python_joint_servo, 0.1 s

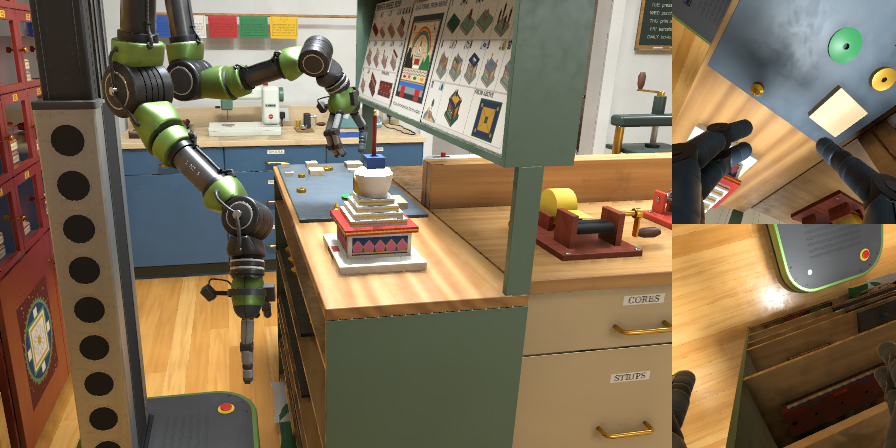R joints 45 -17 75 -32 -45 -103, 229 -388 745, 8 20 -98, 19 96 21, 126, tips 0 -88 137, 12 87 138, -12 87 138. L joints -29 -1 108 -29 -78 -113, 489 38 1026, 11 -20 -97, 83 56 -2, 58, tips 0 38 145, 12 -37 146, -12 -37 146. Torso joints 816. Base. Camera 202 -1360 1277, 17 94 -30, 98 -18 1
right.servo_j([0.784, -0.288, 1.313, -0.551, -0.792, -1.791])
right.gripper.move(0.126)
right.move_thumb(0.000, -0.088, 0.137)
right.move_index(0.012, 0.087, 0.138)
right.move_middle(-0.012, 0.087, 0.138)
left.servo_j([-0.502, -0.020, 1.884, -0.514, -1.364, -1.978])
left.gripper.move(0.058)
left.move_thumb(0.000, 0.038, 0.145)
left.move_index(0.012, -0.037, 0.146)
left.move_middle(-0.012, -0.037, 0.146)
torso.move(0.816)
base.move(0.000, 0.000, 0.000)

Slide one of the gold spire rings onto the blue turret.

right.servo_j([0.782, -0.288, 1.313, -0.553, -0.793, -1.788])
left.servo_j([-0.385, -0.058, 1.884, -0.564, -1.390, -1.925])
left.gripper.move(0.059)
